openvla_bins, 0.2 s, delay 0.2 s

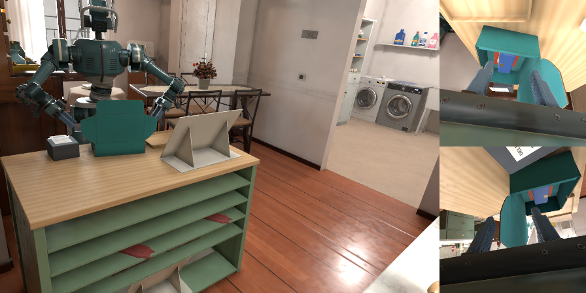R -696 -109 1457, 62 65 43, -31 -31 90, 60. L -358 -152 1684, -57 82 1, 43 31 -85, 60. Base. Camera 663, 10 -93 -36

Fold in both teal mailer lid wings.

129 128 127 128 126 127 140 139 140 103 120 124 138 140 128 128 128
